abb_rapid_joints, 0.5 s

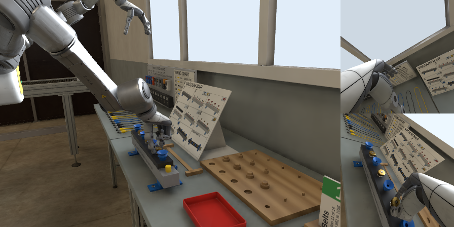R joints 57 105 -101 119 58 -7 27, 476 -525 93, 0 -1 -100, 92 39 -1, 12, tips 15 30 134, 16 68 135, 7 47 72, -11 44 64. L joints 111 37 -67 69 -102 89 -124, 674 -30 506, 0 0 -100, -100 0 0, 104, tips 9 10 133, 25 -112 135, 6 -113 135, -11 -113 131. Torso joints 759. Camera 85 -1242 415, 51 82 -24, 84 -54 -5
T_ROB_R: MoveAbsJ [56.8,105.2,-101.3,119.0,58.1,-7.2,27.4], vmax, fine, tool0;
T_ROB_R: g_MoveTo 11.8;
T_ROB_R: Set_thumb [15.1,29.7,134.3];
T_ROB_R: Set_index [16.4,68.2,135.2];
T_ROB_R: Set_middle [7.4,47.2,72.5];
T_ROB_R: Set_ring [-10.5,43.7,63.6];
T_ROB_L: MoveAbsJ [111.1,36.6,-67.4,69.5,-101.7,89.5,-123.6], vmax, fine, tool0;
T_ROB_L: g_MoveTo 103.7;
T_ROB_L: Set_thumb [8.8,9.9,133.1];
T_ROB_L: Set_index [24.9,-112.5,134.8];
T_ROB_L: Set_middle [6.5,-112.6,135.3];
T_ROB_L: Set_ring [-11.4,-113.2,131.3];
Set_torso [758.6];

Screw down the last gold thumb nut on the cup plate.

T_ROB_R: MoveAbsJ [26.7,104.8,-73.8,120.4,12.7,-20.9,90.2], vmax, fine, tool0;
T_ROB_R: g_MoveTo 0.0;
T_ROB_R: Set_thumb [16.1,40.8,131.3];
T_ROB_R: Set_index [18.3,58.6,132.2];
T_ROB_R: Set_middle [6.5,48.2,67.6];
T_ROB_R: Set_ring [-11.5,45.7,60.5];
T_ROB_L: MoveAbsJ [111.1,36.7,-67.4,69.6,-101.7,89.5,-123.6], vmax, fine, tool0;
